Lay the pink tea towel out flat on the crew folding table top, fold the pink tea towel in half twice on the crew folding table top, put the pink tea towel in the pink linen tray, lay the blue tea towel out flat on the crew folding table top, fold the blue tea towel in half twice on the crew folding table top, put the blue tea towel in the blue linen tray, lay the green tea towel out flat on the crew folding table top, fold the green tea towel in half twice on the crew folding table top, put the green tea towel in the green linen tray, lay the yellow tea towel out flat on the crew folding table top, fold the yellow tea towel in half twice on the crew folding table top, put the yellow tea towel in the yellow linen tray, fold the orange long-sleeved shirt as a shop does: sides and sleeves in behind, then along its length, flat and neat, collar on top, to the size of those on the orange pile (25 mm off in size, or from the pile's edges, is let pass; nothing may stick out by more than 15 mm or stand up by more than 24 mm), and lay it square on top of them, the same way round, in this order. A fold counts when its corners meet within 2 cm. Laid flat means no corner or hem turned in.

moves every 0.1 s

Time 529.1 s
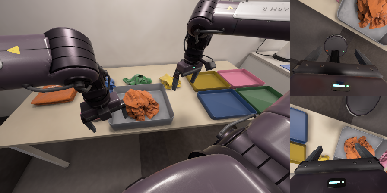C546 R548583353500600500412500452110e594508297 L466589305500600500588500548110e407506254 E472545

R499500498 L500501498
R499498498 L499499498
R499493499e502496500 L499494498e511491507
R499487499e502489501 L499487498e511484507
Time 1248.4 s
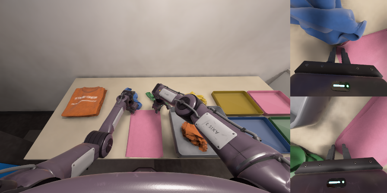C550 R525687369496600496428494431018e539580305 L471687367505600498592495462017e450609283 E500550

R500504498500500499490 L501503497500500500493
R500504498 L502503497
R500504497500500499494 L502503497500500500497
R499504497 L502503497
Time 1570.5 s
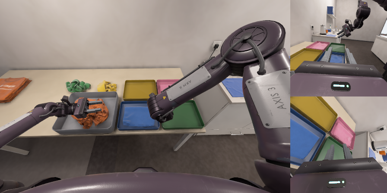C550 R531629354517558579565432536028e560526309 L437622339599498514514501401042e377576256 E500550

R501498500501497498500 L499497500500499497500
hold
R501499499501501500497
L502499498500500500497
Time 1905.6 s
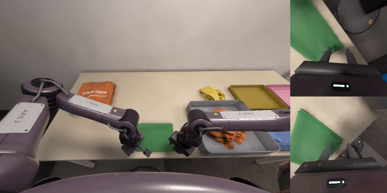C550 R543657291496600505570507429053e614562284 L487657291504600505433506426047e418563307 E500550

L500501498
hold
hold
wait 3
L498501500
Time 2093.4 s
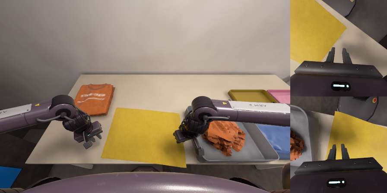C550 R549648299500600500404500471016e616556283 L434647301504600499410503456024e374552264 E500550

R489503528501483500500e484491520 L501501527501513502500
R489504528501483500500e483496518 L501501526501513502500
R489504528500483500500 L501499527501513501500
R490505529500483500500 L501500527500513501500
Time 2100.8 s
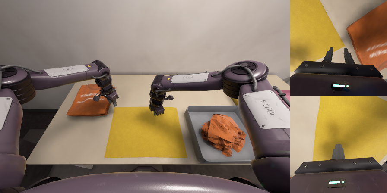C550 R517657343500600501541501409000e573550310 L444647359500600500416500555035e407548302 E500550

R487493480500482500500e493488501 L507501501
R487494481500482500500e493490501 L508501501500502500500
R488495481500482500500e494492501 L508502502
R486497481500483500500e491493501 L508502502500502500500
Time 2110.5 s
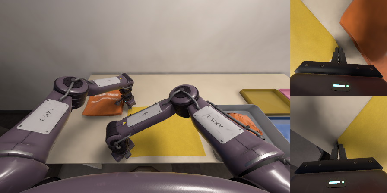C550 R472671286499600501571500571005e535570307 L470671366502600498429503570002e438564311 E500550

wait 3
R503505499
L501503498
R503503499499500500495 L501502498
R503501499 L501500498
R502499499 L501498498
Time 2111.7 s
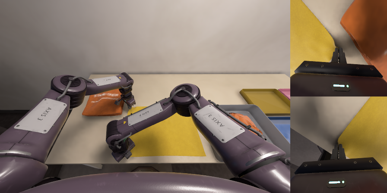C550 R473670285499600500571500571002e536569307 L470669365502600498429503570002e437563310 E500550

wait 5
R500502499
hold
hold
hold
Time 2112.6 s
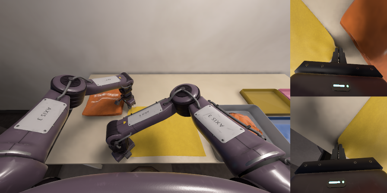C550 R473670285500600500571500571002e536569306 L470669365502600498429503570002e437563310 E500550

R501499499500501500500 L502499499501499500500
R502497500500502500500 L502496499501498500500
R503493500500505500500 L503492499501496501500
R505490500500507500500 L505489499501493501500
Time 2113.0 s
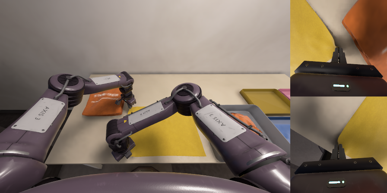C550 R474668285500600500573500568002e537569307 L471667365501600499427502568002e436562310 E500550

R506488500500508500500 L507488498501491501500
R506488500500510500500 L507488498501490501500
R507489499500512500500 L507488499500489501500
R508489500500512500500e508489504 L507489498500488500500
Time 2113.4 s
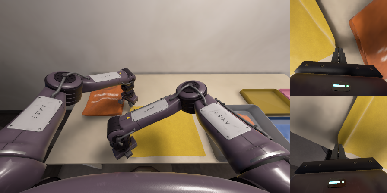C550 R477662286499600500584500554002e540567308 L474661365500600500416500554002e435560311 E500550

R509490500500513500500e506483504 L509489498500487500500
R508490499500513500500e506485504 L509490498500487500500
R508491499500513500500e506486504 L509491497501487500500
R508491499500513500500e507485504 L508491497501487500500
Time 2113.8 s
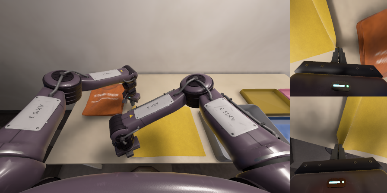C550 R480657286499600500593501537002e543561310 L478657364501600501407500537002e435559311 E500550

R509492499500512500500e508488503 L510491498502487500500
R510494499500512499500 L512493498503488500500
R510495499500513500500 L511495498504488500500
R510495499500513500500e509490502 L511494499504488499500
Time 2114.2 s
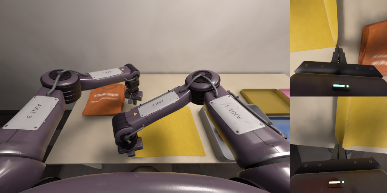C550 R484654286499600500598501518002e546559311 L482653364500600505402499518001e434558311 E500550

R509496499500511500500e506484502 L510495498504488499500
R508496500500510500500e508488502 L509496498504489499500
R506497499499508500500e508495501 L506498499503492500500
R504498499500505500500 L504498500502495500500
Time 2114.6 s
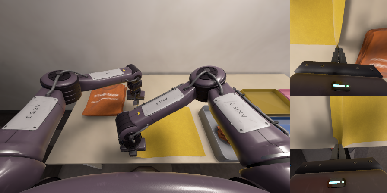C550 R487653286500600500600500505002e549556312 L486652364500599510400500504001e434559311 E500550

hold
hold
hold
hold
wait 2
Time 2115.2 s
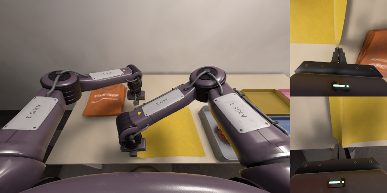C550 R487653286500600500600500504002e549556311 L486652364500599511400500503001e434559311 E500550

B500496500
B500488500
B500476500
B500465500
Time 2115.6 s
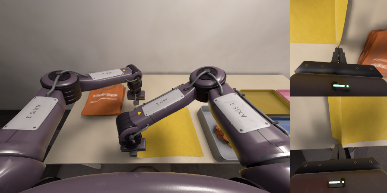C550 R488653286500600500600500504002e551556312 L487652364501599511400501503001e436559311 E500550

R505501500 B500456499
B500449499
B500443499
B499439500
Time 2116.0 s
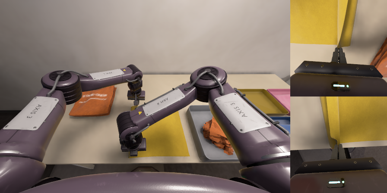C550 R487653286500600500600500504002e549556312 L486652364500599511400500503001e434559311 E500550

B499438500
B500439500
B500441499
B500446499
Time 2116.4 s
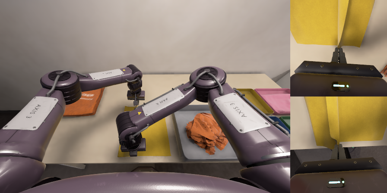C550 R486653286499600500600501504002e546555312 L485652364500599511400499503001e431558311 E500550

B500452499
B500461500
B499472501
B500483500
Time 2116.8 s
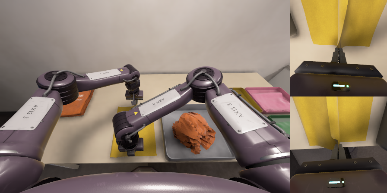C550 R483653286499600500600501504002e542555312 L481652365500599511400500503001e428558311 E500550

hold
hold
hold
hold
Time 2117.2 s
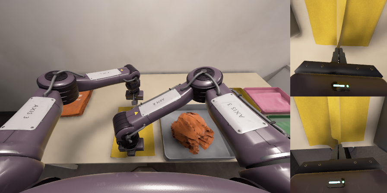C550 R483653286500600500600500504002e543555311 L482652365500599511400500503001e428558311 E500550

hold
hold
hold
hold
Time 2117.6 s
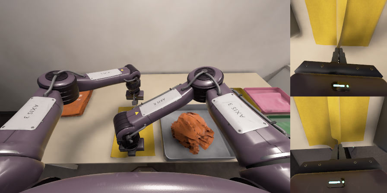C550 R484653286499600500600501504002e543555312 L483652365500599511400500503001e428558311 E500550

hold
hold
hold
R501502499500501500500 L501501498500499500500
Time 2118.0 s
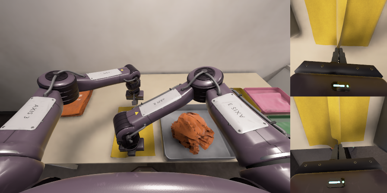C550 R484653286499600500600501504002e543555312 L483652365500599511400500503001e429558311 E500550

R503503499500502500500 L503502499500497500500
R506505498500504500500 L504505499500493499500
R509506498500507500500 L505507499500490498500
R510508499500508499500 L507508499500488499500
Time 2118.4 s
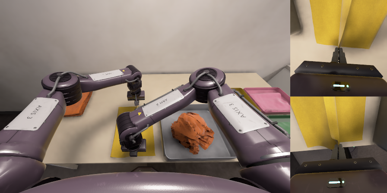C550 R487654286499600501600501498002e546557312 L485654365501599510400501494001e431560311 E500550

R511509499500508499500 L509508499500487499500
R511508499500509500500 L510508499500487498500
R511508499500510500500 L509508500500487498500
R510509499500511499500 L509509500500487499500
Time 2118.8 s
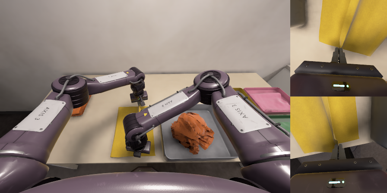C550 R492657286500600500599500484002e551559312 L489657365501600510403503475001e436564311 E500550

R509510499500512499500 L508509499499487499500
R508510500500513500500 L508509499499488499500
R508509500500513500500 L509509499499488499500
R509509499500512500500 L509508499499488499500
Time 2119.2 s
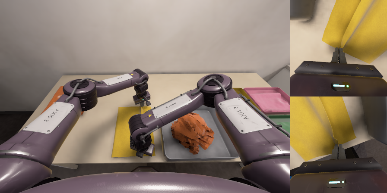C550 R496661286500600500594500466002e555562311 L494661365500600508410504457001e443567310 E500550

R510510500500512500500 L508508498499488499500
R509509500500511500500 L507507498499489499500
R508508500500510500500 L507507498498490499500
R507508500500510500500 L507507498498490499500
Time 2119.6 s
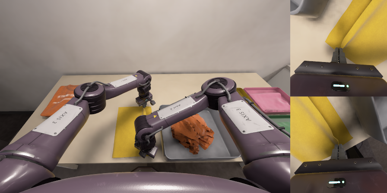C550 R500665287500600500587500451002e560565311 L498664366500600506419503442001e450570309 E500550

R508508500500510500500 L507507497498490500500
R508508499500509500500 L507508495498491500500
R509507499500509499500 L507506495499491500500
R508506499500508499500 L507504497500492499500e538498487
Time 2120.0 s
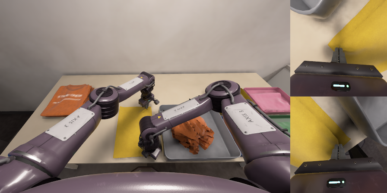C550 R504668287500600500579500439002e564568310 L502668365500600502428502431001e463572305 E500550

R506505500500506500500 L504502496499494500500e531496489
R503503500500504500500 L500499495499496500500e521498492
R501502499500503500500 L498500495499497500500e514501493
L497501494
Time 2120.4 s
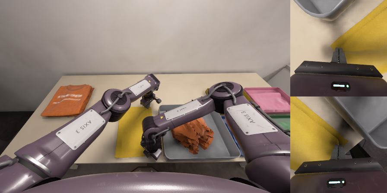C550 R506669287500600500574500433002e566568309 L504668366500600501433501426001e470572303 E500550

hold
hold
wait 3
R498501500
R497500500
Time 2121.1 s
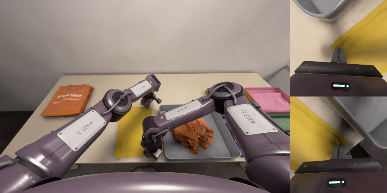C550 R507669287500600500574500433002e566568309 L504669366500600501433500426001e471572302 E500550

hold
hold
hold
hold
R500501499 L497500494501500499500e495495504
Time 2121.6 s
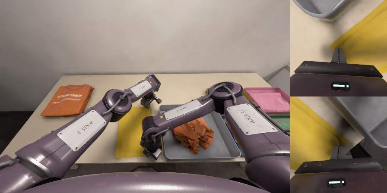C550 R506669287500600500574500433002e566568309 L504669366500600501433500426001e471572302 E500550

R502501499 L497501494502500498500
R502502500 L498501496502500497500
R503502500 L499501497502500496500
R504502499 L501500497503500496500
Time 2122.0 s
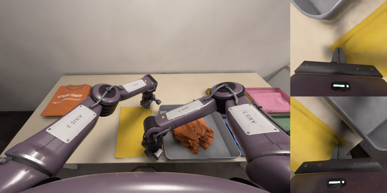C550 R508669287500600500574500433002e567568309 L505669365504600504433506426002e461569307 E500550

R504502499 L501500497503500496500
R503501499e513493499 L501500498502499496500
R502501499 L500500498
R501501500 L500500498501500499500
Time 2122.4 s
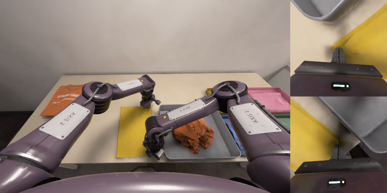C550 R509669287500600500574500433002e569567309 L506669366508599507434510426002e455568309 E500550

hold
hold
hold
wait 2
L497500497
